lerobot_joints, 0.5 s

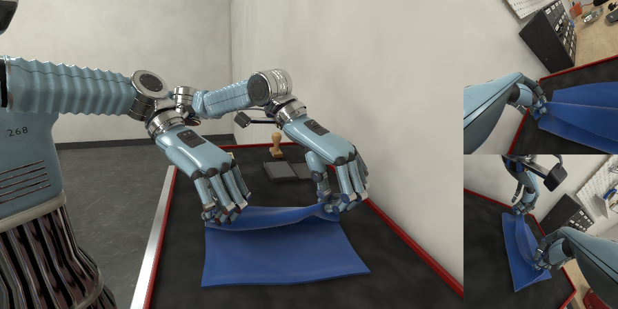R joints 110 12 -89 74 -123 74 -86, 597 194 1035, 0 0 -100, 100 1 0, 0, tips 15 77 127, 24 92 127, 6 94 127, -11 90 122, -28 93 106. L joints 63 55 -27 63 62 -60 2, 735 328 1036, 0 0 -100, -99 14 0, 0, tips 16 -78 125, 25 -95 127, 7 -95 127, -11 -90 122, -28 -93 106. Torso joints 391. Camera 867 -99 1305, -59 71 -39, 77 63 -2
{"right_j1.pos": 110.0, "right_j2.pos": 11.9, "right_j3.pos": -88.7, "right_j4.pos": 73.7, "right_j5.pos": -122.6, "right_j6.pos": 74.4, "right_j7.pos": -86.3, "right_grip.pos": 0, "right_thumb_x.pos": 15.3, "right_thumb_y.pos": 77.4, "right_thumb_z.pos": 126.9, "right_index_x.pos": 24.2, "right_index_y.pos": 92.3, "right_index_z.pos": 127.3, "right_middle_x.pos": 5.7, "right_middle_y.pos": 93.7, "right_middle_z.pos": 127.3, "right_ring_x.pos": -11.1, "right_ring_y.pos": 89.9, "right_ring_z.pos": 122.4, "right_little_x.pos": -28.0, "right_little_y.pos": 92.6, "right_little_z.pos": 106.3, "left_j1.pos": 62.6, "left_j2.pos": 54.6, "left_j3.pos": -26.8, "left_j4.pos": 62.7, "left_j5.pos": 62.0, "left_j6.pos": -60.4, "left_j7.pos": 2.3, "left_grip.pos": 0, "left_thumb_x.pos": 15.7, "left_thumb_y.pos": -78.2, "left_thumb_z.pos": 125.1, "left_index_x.pos": 24.7, "left_index_y.pos": -94.6, "left_index_z.pos": 127.4, "left_middle_x.pos": 7.4, "left_middle_y.pos": -94.9, "left_middle_z.pos": 127.4, "left_ring_x.pos": -11.1, "left_ring_y.pos": -90.0, "left_ring_z.pos": 122.4, "left_little_x.pos": -27.9, "left_little_y.pos": -93.0, "left_little_z.pos": 106.1, "t1.pos": 391.4}

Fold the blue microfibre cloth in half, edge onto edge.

{"right_j1.pos": 105.2, "right_j2.pos": 14.8, "right_j3.pos": -91.9, "right_j4.pos": 73.1, "right_j5.pos": -126.1, "right_j6.pos": 69.1, "right_j7.pos": -86.8, "right_grip.pos": 0, "right_thumb_x.pos": 17.1, "right_thumb_y.pos": 94.0, "right_thumb_z.pos": 120.3, "right_index_x.pos": 22.1, "right_index_y.pos": 81.7, "right_index_z.pos": 123.7, "right_middle_x.pos": 5.6, "right_middle_y.pos": 87.9, "right_middle_z.pos": 125.6, "right_ring_x.pos": -11.1, "right_ring_y.pos": 90.5, "right_ring_z.pos": 122.5, "right_little_x.pos": -27.9, "right_little_y.pos": 92.4, "right_little_z.pos": 106.3, "left_j1.pos": 64.7, "left_j2.pos": 47.3, "left_j3.pos": -30.0, "left_j4.pos": 55.7, "left_j5.pos": 55.2, "left_j6.pos": -55.5, "left_j7.pos": 6.2, "left_grip.pos": 0, "left_thumb_x.pos": 17.1, "left_thumb_y.pos": -94.4, "left_thumb_z.pos": 119.8, "left_index_x.pos": 22.6, "left_index_y.pos": -84.4, "left_index_z.pos": 123.8, "left_middle_x.pos": 6.6, "left_middle_y.pos": -88.0, "left_middle_z.pos": 125.5, "left_ring_x.pos": -11.1, "left_ring_y.pos": -90.5, "left_ring_z.pos": 122.5, "left_little_x.pos": -27.9, "left_little_y.pos": -92.8, "left_little_z.pos": 106.1, "t1.pos": 391.4}
